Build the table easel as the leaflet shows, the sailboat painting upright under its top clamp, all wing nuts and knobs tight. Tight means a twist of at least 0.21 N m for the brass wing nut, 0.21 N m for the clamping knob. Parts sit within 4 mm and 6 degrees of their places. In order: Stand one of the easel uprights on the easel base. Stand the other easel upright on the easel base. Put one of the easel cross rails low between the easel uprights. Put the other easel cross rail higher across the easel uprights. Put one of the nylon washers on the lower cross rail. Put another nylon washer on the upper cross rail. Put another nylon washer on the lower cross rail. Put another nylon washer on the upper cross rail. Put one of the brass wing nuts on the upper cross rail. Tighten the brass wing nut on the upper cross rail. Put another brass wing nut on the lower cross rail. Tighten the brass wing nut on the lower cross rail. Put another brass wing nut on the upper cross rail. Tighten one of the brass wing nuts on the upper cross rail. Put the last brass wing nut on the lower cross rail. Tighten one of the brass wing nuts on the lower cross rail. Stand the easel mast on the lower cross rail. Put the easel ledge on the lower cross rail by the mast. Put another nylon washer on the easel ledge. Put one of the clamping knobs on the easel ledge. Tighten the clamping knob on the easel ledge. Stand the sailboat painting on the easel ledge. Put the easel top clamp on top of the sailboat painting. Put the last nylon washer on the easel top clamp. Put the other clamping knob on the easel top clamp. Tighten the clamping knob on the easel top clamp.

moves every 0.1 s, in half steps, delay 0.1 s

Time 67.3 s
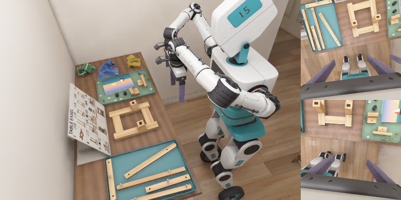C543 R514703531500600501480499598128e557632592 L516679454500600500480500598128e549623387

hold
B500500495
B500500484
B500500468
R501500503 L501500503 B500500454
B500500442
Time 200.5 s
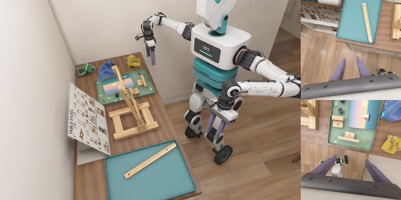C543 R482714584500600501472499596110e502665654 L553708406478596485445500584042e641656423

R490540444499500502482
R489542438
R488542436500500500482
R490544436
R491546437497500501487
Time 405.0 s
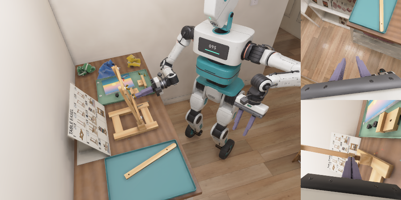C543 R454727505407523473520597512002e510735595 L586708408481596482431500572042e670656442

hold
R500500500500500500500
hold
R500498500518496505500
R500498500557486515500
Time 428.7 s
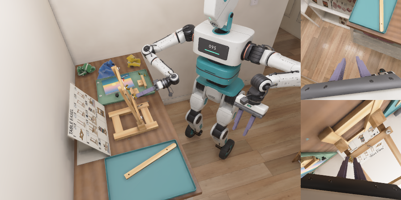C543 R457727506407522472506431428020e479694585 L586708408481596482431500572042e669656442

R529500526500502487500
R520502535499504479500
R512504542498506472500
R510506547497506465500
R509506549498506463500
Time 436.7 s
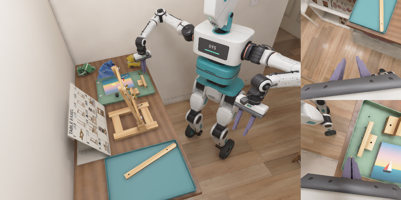C543 R466746598498600499409498459002e507660658 L586708408481596482431500572042e670656442

R495452470500478509500
R491454460499472511500
R491456451501468512500
R492458445500466513500
R492458445499466515500
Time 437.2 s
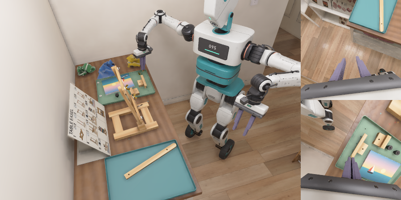C543 R464733587489599498421490439002e504662656 L586708408481596482431500572042e670656442

R493458447499466515500
R494458450502468514500
R490458453505470516500
R489460454506470519500
R491460455507470521500
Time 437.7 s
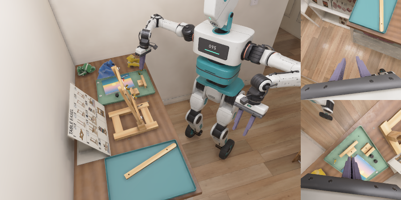C543 R462721573476597494446482418002e496667650 L586708408481596482431500572042e669656442

R490460457507470521500
R490460457507470521500
R492456453508472520500e466508456
R493454452510472521500
R493456452509470522500
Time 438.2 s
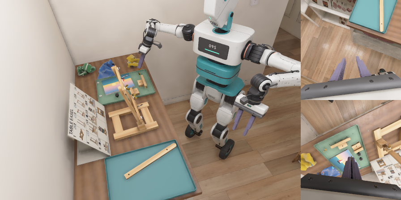C543 R460709561459591492475480405002e488671639 L586708408481596482431500572042e670656442

R492460453507470521500
R492460453507472521500
R492460453507472521500
R494462454510472521500e481494459
R493462456512474522500
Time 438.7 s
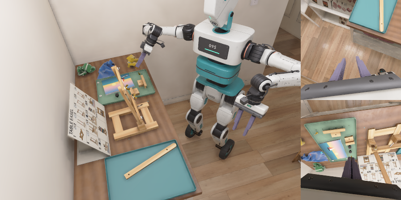C543 R458698548444582485505485401002e481672626 L586708408481596482431500572042e670656442

R494462459513476522500e483486458
R495466462515476523500e487478460
R494468463517478524500e490470466 Le500498500
R493470465519480525500e492464471
R495468466519480525500e496460469
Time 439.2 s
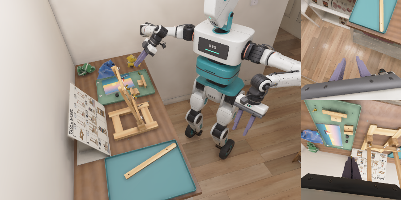C543 R457689537431570482529504404002e477667615 L586708408481596482431500572042e670656442

R496468464519480525500e497460471
R497468462519480525500e497464470
R497468462520480523500e500464473
R498468463520480523500
R498466463519480525500
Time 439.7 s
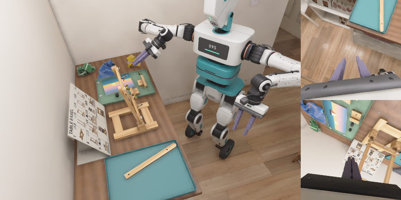C543 R456680527420556480542529414002e476657607 L586708408481596482431500572042e670656442

R499466462519480525500
R497468462520480523500
R496468464520482523500
R494472468522484522500
R492478467525486522500
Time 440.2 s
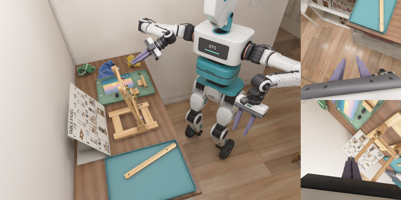C543 R455671517413541474546554430002e476652599 L586708408481596482431500572042e670656442

R492482467527488522500
R492484467527488522500
R491482469527488522500e506478479
R491482473525490522500
R490484475526490520500
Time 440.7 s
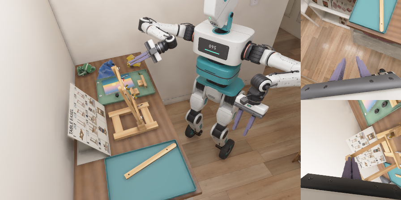C543 R453666508408528473538579452002e478648592 L586708408481596482431500572042e670656442

R486490479523490516500
R481494484521492511500
R479500489519494507500
R477504493517496506500
R476506495515496505500
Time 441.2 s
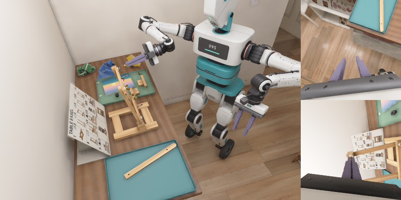C543 R448664503407523471531591472002e478645590 L586708408481596482431500572042e670656442

R479504494514496503500
R485502495510498503500
R491502495506498501500
R497502496504498502500
hold
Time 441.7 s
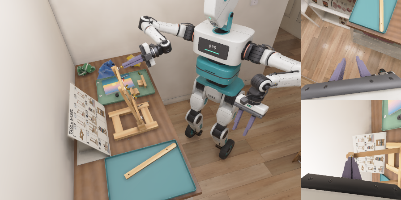C543 R444665502407523471529594482002e478645591 L586708408481596482431500572042e670656442

hold
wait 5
R498500499
hold
R498502499
R496502498
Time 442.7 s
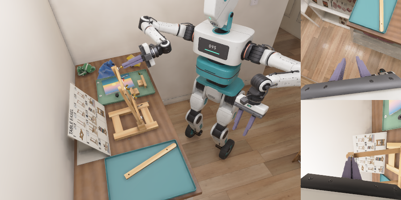C543 R444665502407522471528594482002e478645591 L586708408481596482431500572042e670656442

R496502498
hold
R496500498
R494500499
R494502499
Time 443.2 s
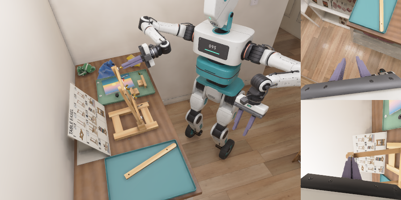C543 R443665501407522471528594482002e478645591 L586708408481596482431500572042e670656442

hold
R496502498
R495502497
hold
hold
hold
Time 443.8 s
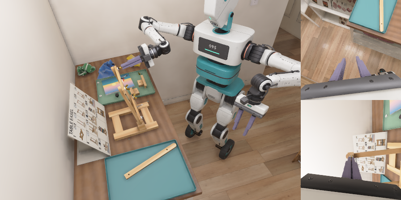C543 R442666501407522471528594482002e478645590 L586708408481596482431500572042e670656442

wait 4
R498502499
R500502500
R502502501
R501500503
hold
R497500501
R496500500
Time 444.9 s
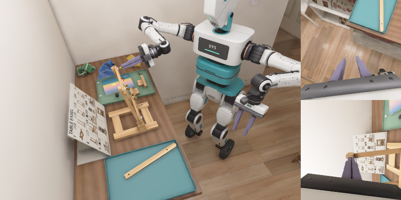C543 R443666501407522471528594482002e478645591 L586708408481596482431500572042e670656442

R496502500
R496502500
R497500501
hold
hold
hold
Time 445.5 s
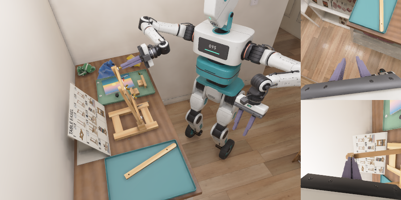C543 R442666501407522471528594482002e478646591 L586708408481596482431500572042e670656442

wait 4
R498500499463510488500
R498500499424518477500
R497500501410522475500
R497500501409522476500
R498500499407522475500
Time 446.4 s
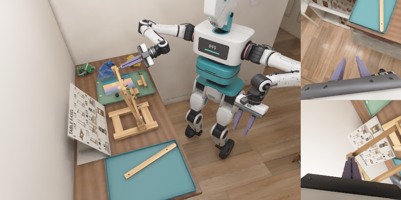C543 R441665501407523471537565434002e477651591 L586708408481596482431500572042e670656442

R498500499408522474500
R500500500408520474500e496530496
R500500500408520474500
R500500500408522474500
R500502500410522475500
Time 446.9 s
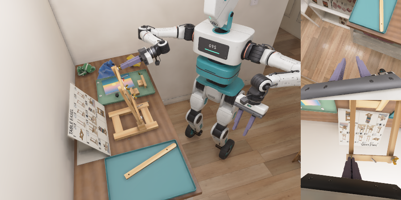C543 R441665502407522470526481405002e475660590 L586708408481596482431500572042e670656442

R500502500409522476500
R498502499408522474500
R498502499408522474500
R500502500410522475500e502536492
R500502500410522475500 Le500504500
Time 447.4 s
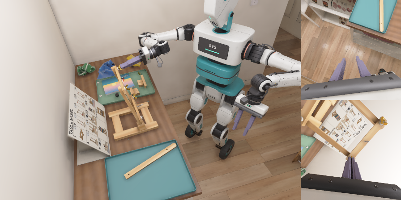C543 R441666502407521471495412452002e475672587 L586708408481596482431500572042e670656442

R500502500408522474500
R500502500408522474500e505540485
R500502500408520474500
R500502500408520474500
R500502500408520474500
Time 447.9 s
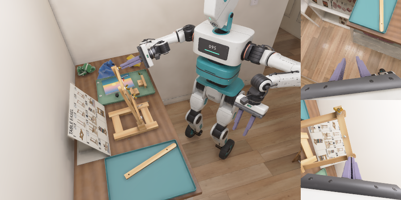C543 R441666502406520472469413538002e476683583 L586708408481596482431500572042e669657442

R498500499410522475500
R498500499410522475500
R498500499408520474500e521544477
R498500499408520474500
R499500497407520475500
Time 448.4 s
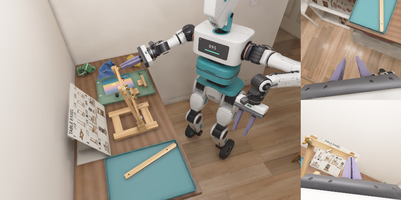C543 R441667502406522472468482593002e481696577 L586708408481596482431500572042e669656442

R501500498407522475500
R501500498410522475500e535542466
R499500497410522475500
R500500500408520474500
R500500500407520475500e543538464
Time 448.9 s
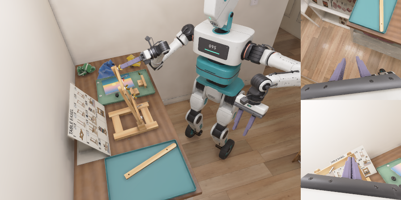C543 R441666501407522472494566575002e491708568 L586708408481596482431500572042e670656442

R498502499410522475500
R498500499410522475500
R501500498408522474500e554524460
R501500498414520475500
R500500500447512485500
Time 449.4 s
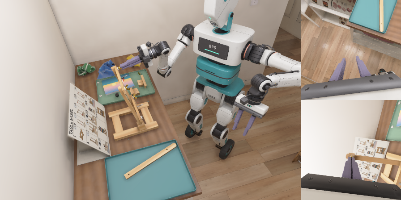C543 R441666501407523472524597498002e505717557 L586708408481596482431500572042e670656442

R500502500482504495500
hold
hold
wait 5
R500502500500500500540
hold
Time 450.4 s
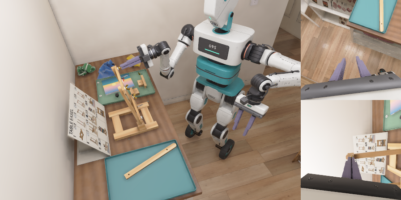C543 R441666501407522472528594482002e509719554 L586708408481596482431500572042e670656442

hold
hold
R500498500
hold
R500498500518496505500
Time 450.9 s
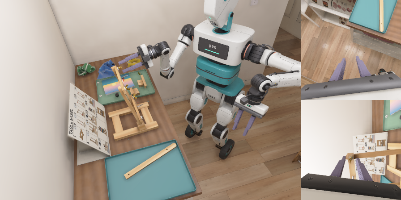C543 R441666501407522472528594482042e509719554 L586708408481596482431500572042e670656442

R500500500557486515500e461486525
R500500500587480524500
R497500501596478526500
R500500500596476526500e445466546
R500500500596476526500
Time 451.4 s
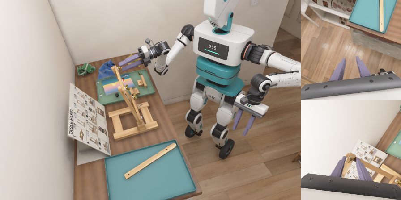C543 R441666501406522473507588546042e499715561 L586708408481596482431500572042e669656442

R500500500598476527500
R500502500598478527500e454454542
R500500500596478526500
R497500501596478526500
R498502499596476526500
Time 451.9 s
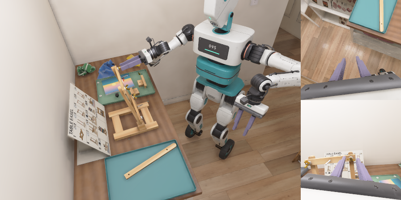C543 R441667501406521473476514596042e486703572 L586708408481596482431500572042e670656442

R498500499596476526500e469446534
R500498500596478526500
R500500500596478526500
R500500500598476527500
R500500500598476527500
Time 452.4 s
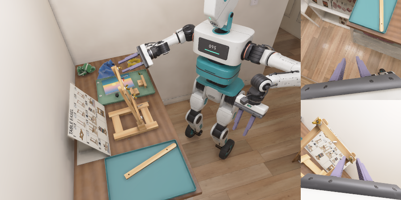C543 R441667502406521472466428560042e479689580 L586708408481596482431500572042e670656442

R502500501596478526500
R500500500596478526500e490448520
R500500500596478526500
R500500500596476526500
R501500498598476527500
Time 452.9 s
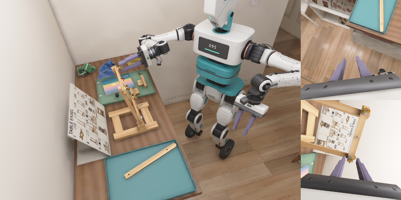C543 R441666502406521472487405471042e475676586 L586708408481596482431500572042e670656442

R500498500597478529500
R502500501596478526500
R502500501596476526500
R500498500596476526500e503454513
R498500499598478527500
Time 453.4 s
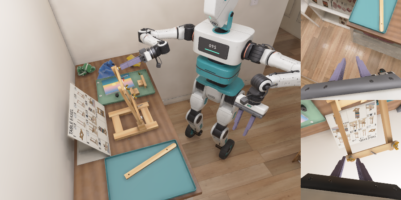C543 R441666502407522471521466408042e475665589 L586708408481596482431500572042e670656442

R501500498598478527500
R501500498596476526500
R500500500596476526500
R500500500596478526500
R500502500598478527500
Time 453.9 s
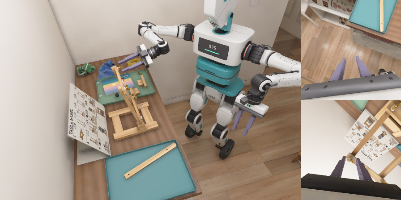C543 R441666501407523471537557427042e476654590 L586708408481596482431500572042e669656442

R500500500598476527500e511458505
R500500500579480522500
R502500501539490511500
hold
R500500500
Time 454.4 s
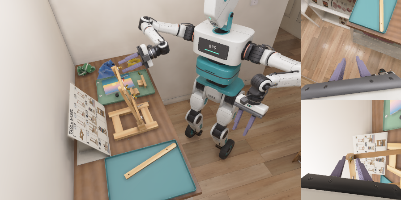C543 R441666501407523471528594482042e478646591 L586708408481596482431500572042e670656442

R500500500500500500496
hold
hold
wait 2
R500500500500500500496
hold
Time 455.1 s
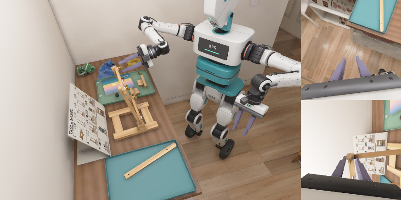C543 R441666501407523471528594482034e478646591 L586708408481596482431500572042e670656442

R500500500500500500496
hold
R500498500500500500496
hold
R500500500498500499496
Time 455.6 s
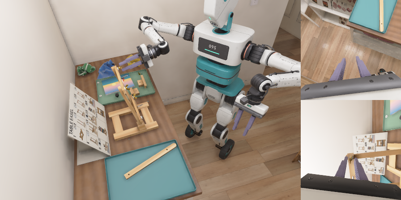C543 R441666501407523471528594483026e478646591 L586708408481596482431500572042e670656442

hold
R500500500500500500496
hold
R500500500500500500496
hold
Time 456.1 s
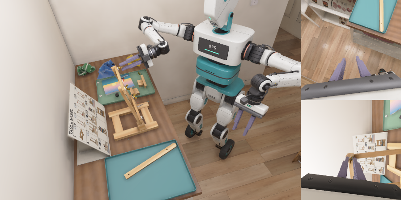C543 R441666501407523471529594482014e478646591 L586708408481596482431500572042e670656442

R500500500500500500496
hold
R500500500500500500497
hold
R500500500500500500497
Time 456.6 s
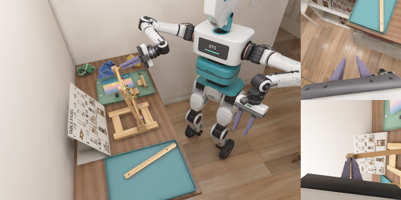C543 R441666501407523471529594482005e478646591 L586708408481596482431500572042e670656442

hold
hold
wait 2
R500502500459510488506
R500502500418520476500
R498502499404522472500
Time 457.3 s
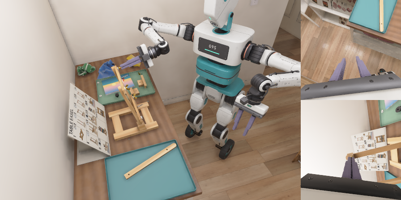C543 R441666501407522471533586461002e478647591 L586708408481596482431500572042e670656442

R498500499404522472500
R500500500402522473500
R500500500402524473500e494534495
R500500500402524473500
R498500499402522473500
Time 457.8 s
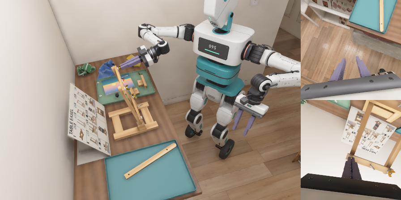C543 R441666501407522471532511406002e475657590 L586708408481596482431500572042e670656442

R498500499402522473500
R497500501402524473500
R500500500404524474500
R500500500404522474500e500534491
R500500500402522473500 Le500500500
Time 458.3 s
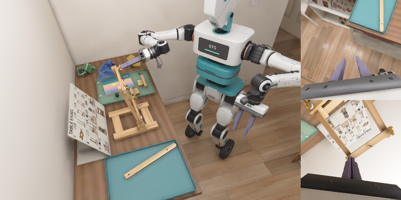C543 R441666502407521471504425434002e475669588 L586708408481596482431500572042e670656442

R498500499403524471500
R498500499403524471500
R500500500402522473500
R500500500404522474500
R498500499404522472500
